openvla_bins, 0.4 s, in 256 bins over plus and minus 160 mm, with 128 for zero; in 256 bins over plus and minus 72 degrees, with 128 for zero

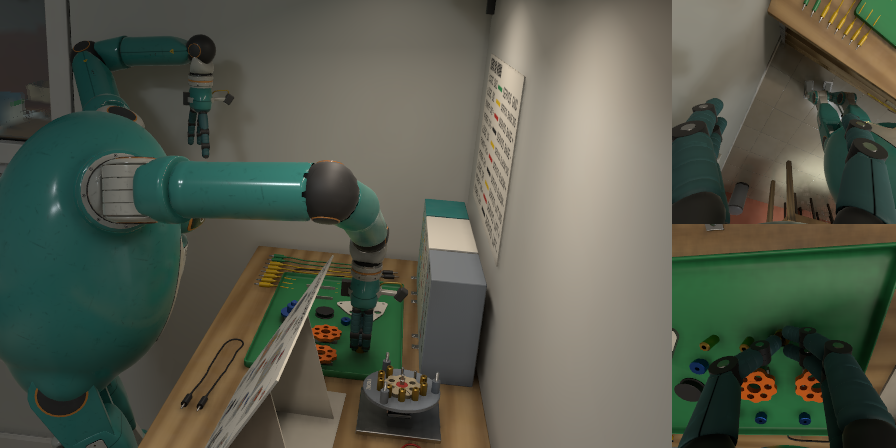R 49 237 1425, -6 94 34, -10 33 -94, 0, tips 0 -11 145, 12 6 146, -12 6 146. L -340 -197 1788, -7 95 31, 34 32 -88, 126, tips 0 75 145, 12 -74 147, -12 -74 147. Base. Camera 691, 7 -95 -31

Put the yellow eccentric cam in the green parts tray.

128 128 128 128 128 128 26 128 120 130 128 140 131 128 138 130 128 128 128 128 128 128 255 128 128 128 128 128 128 128 128 128 128 128 128
